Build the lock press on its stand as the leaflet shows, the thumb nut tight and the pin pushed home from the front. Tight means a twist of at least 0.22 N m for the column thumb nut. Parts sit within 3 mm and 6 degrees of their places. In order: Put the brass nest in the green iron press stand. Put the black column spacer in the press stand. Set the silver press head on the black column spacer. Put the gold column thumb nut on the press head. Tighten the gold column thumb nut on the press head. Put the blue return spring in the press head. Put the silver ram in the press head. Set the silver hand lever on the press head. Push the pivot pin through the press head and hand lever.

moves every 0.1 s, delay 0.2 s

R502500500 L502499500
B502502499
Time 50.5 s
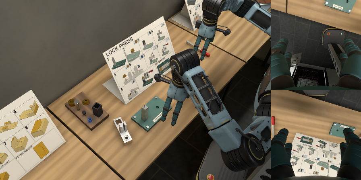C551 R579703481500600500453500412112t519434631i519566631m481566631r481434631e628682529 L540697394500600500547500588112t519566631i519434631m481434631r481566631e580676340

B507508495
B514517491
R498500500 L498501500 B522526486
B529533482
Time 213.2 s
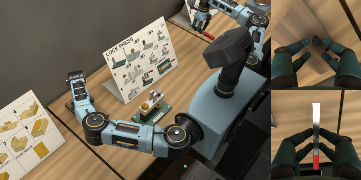C551 R596750570500600500573500568006t519489631i519512631m481511631r481489631e645699511 L441773446500600500400500490023t519519631i519480631m481480631r481521631e470705376

Lt500495500i500504500m500505500r500496500
Lt499500500i500499500m500505500r500496500
Lm500505500r500496500
Lt500501499m500505500r500496500
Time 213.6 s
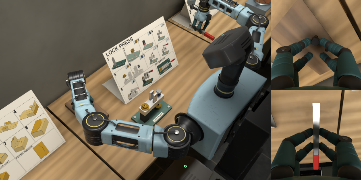C551 R596750570500600500573500568006t519489631i519512631m481511631r481489631e645699511 L441773446500600500400500490016t519514631i519482631m481485631r481517631e470705376

Lm500505500r500496501
Lm500505500r500501500
Lt500497499i500504499m500504498r500497499
Lt500492497i500512496m500510494r500490495
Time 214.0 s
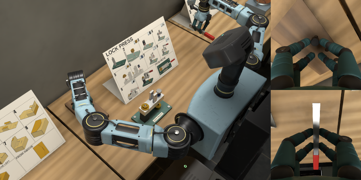C551 R596750570500600500573500568006t519489631i519512631m481511631r481489631e645699511 L441773446500600500400500490018t519515631i519481631m481492631r481512631e470705376

Lt500496500i500504500m500502500r500496500
Lt500502501i500498501r500497501
hold
Li500499500r500496500
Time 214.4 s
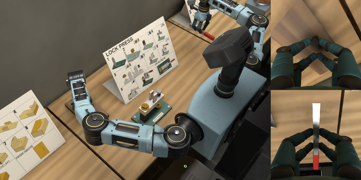C551 R596750570500600500573500568006t519489631i519512631m481511631r481489631e645699511 L441773446500600500400500490014t519513630i519483630m481496629r481509630e470705376

Lt500497499i500504499m500503499r500497499
Lt500491497i500513496m500511495r500489495
Lt500487494i500520492m500519489r500482490
Lt500486494i500521491m500520488r500480489
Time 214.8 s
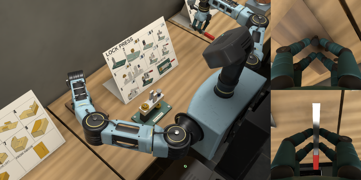C551 R596750570500600500573500568006t519489631i519512631m481511631r481489631e645699511 L441773446500600500400500490017t519515631i519481631m481495631r481508632e470705376

Li500521491m500520488r500480489
hold
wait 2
L500490498
L500477498
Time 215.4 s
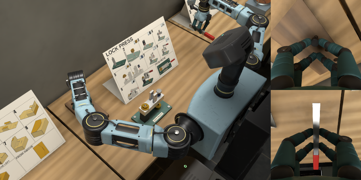C551 R596750570500600500573500568006t519489631i519512631m481511631r481489631e645699511 L441773446500600500400500490012t519512630i519484631m481497630r481507631e470705376

L500458499
L501446499
L500447499
L500458499
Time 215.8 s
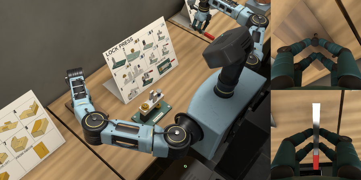C551 R596750570500600500573500568006t519489631i519512631m481511631r481489631e645699511 L441769446500600500400500490012t519512630i519484631m481497630r481507631e470703375

L500475499
hold
hold
L500499498
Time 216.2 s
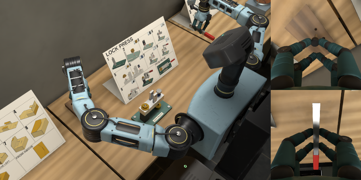C551 R596750570500600500573500568006t519489631i519512631m481511631r481489631e645699511 L441752447500600500400500490012t519512630i519484631m481497630r481507631e470697375

hold
hold
B496499503
B486498512
R501498498 B471496525
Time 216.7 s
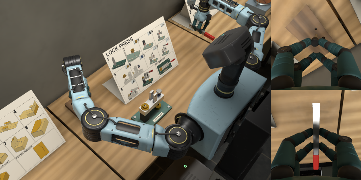C551 R596750570500600500573500568006t519489631i519512631m481511631r481489631e645699511 L441751447500600500400500490012t519512630i519484631m481497630r481507631e470697375

B457493537
B447491546
B440490552
B437489555
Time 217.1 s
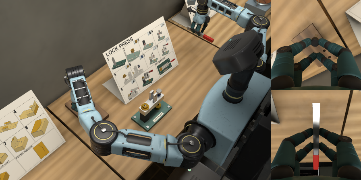C551 R593750565500600500569500573006t519489631i519512631m481511631r481489631e647699508 L446751432500600499401500484012t519512630i519484631m481497630r481507631e480697361

B438489555
B443490551
B451492543
B462494532
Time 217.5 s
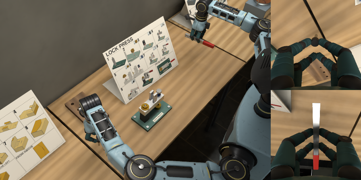C551 R589750548500600500555500583006t519489631i519512631m481511631r481489631e650699502 L467751392500600500405500468012t519512630i519484631m481497630r481507631e508697332

B477496520
B491498508
hold
Lt500488496i500521490
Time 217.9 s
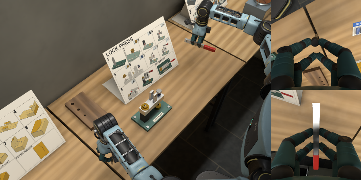C551 R589750540500600500548500588006t519489631i519512631m481511631r481489631e652699499 L479750374499600500408499460012t519512630i519484631m481497630r481507631e528697316

hold
hold
hold
Rt500512495i500479489
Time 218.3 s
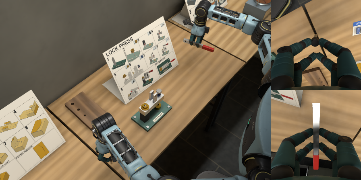C551 R587750540500600500548500587006t519489631i519512631m481511631r481489631e652699499 L478751375500600500408500460012t519512631i519484631m481497630r481507631e528697316

hold
hold
hold
hold
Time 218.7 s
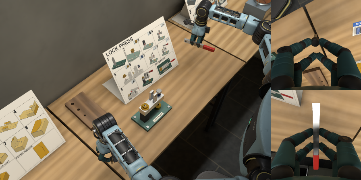C551 R588750540500600500548500587006t519489631i519512631m481511631r481489631e652699499 L478751375500600500408500460012t519512631i519484630m481497630r481507631e528697316

hold
hold
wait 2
R496497491500499500500 L505497505500496500500
R490494481500498500500 L509494511500490500500
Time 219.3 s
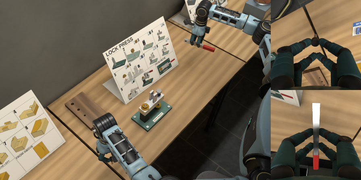C551 R588750540500600500548500587006t519489631i519512631m481511631r481489631e652699499 L478751374500600500408500460012t519512631i519484630m481497630r481507631e528697316

R480490466500492500500 L513491516500479500500
R471486454500485500500 L513491518500469500500
R464484443500476500500 L514490518501461500500
R461483437500470500500 L514491518501457500500
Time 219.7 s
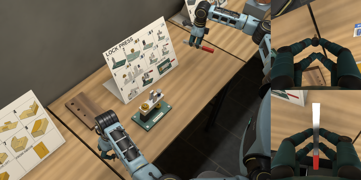C551 R585749535500600500546500589006t519489631i519512631m481511631r481489631e652699499 L481749378500600499413500451012t519512631i519484630m481497630r481507631e528696317

R459482434499466500500 L514490518501455500500e500493512
R459481433499465500500e466491499 L514490519500454500500
R458481433499465500500e461490497 L514490519500454500500
R458481434499465500500e457488494 L514490519500455500500
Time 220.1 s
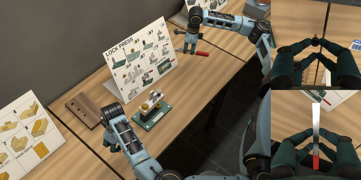C551 R572744516500600501516499599006t519489631i519512631m481511631r481489631e647698499 L485746384500600500446500416012t519512631i519484630m481497630r481507631e528695320

R459482434499465500500e453489491 L515491518501455500500
R459482434499465500500e451489487 L515490518501455500500
R459482434500465500500 L515489518501455500500
R460482435500465500500 L515490519500455500500
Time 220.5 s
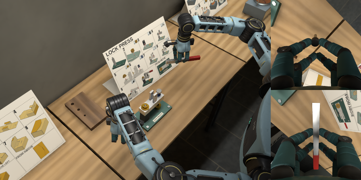C551 R559738497500600501480499598006t519489631i519512631m481511631r481489631e633694497 L489744390500600499490499401012t519512631i519484630m481497630r481507631e528692325

R461482437499469500500 L514490519500456500500t500487494i500520491
R464485441499474500500 L514490519500459500500
R471495453499483501500 L514490517501468500500
R479505466500490501500e474498483 L515491516501478500500e503493512
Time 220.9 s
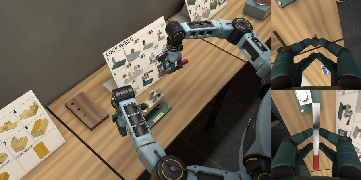C551 R544732472501600501439500579006t519489631i519512631m481511631r481489631e616691491 L494740398500600499548500412012t519512631i519484630m481497630r481507631e529691330

R489514481 L518496514503489502500
R495517491 L523500512506495506500
R500513497 L530505511513499514500
L535507510521500522500
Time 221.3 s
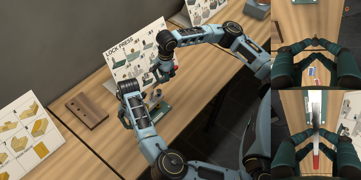C551 R535732459501600500427500569006t519489631i519512631m481511631r481489631e606690485 L499737404499600500572501431012t519512631i519484630m481497630r481507631e530689333

L540508510527501528500
L543509510530501530500
L544509512531501531500
L544510513531502531500
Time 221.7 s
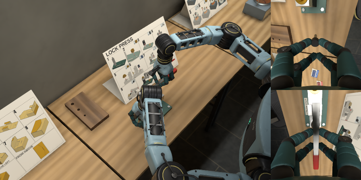C551 R534735458500600500427500569006t519489631i519512631m481511631r481489631e605691485 L508740408477595519570530435012t519512631i519484630m481497630r481507631e529689321

R500500500 L544510514531502531500e498523500
L544510514531502531500e496531514
Re499500499 L543510514532502532500e496539528
L542509514532501532500e499547540
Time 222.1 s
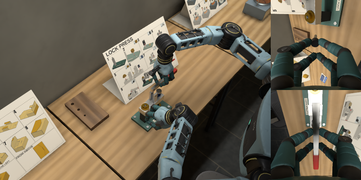C551 R534735458500600500427500569006t519489631i519512631m481511631r481489631e605691485 L522742413446568549549573453011t519512630i519484630m481497630r481507631e529695314

L540510516530501530500e504548548
L536509518526501526500e509544551
L522508522518501518500e510531543
L506506524511500511500e508518530
